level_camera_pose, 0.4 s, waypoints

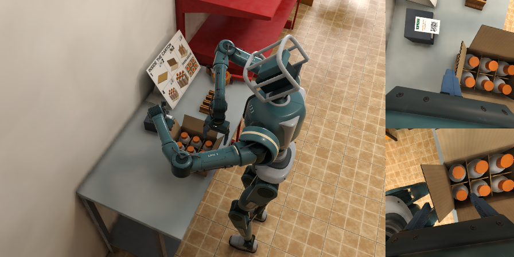R 93 1355 1027, -6 99 -13, -91 0 42, 94. L -148 1353 1092, 14 94 31, 91 1 -42, 0. Base. Camera 2432, -1 78 63, 100 1 0
R523839507494599487409500542094 L463838523514594531591501458000 B500500500

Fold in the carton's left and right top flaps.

L469836520514594531591501458000
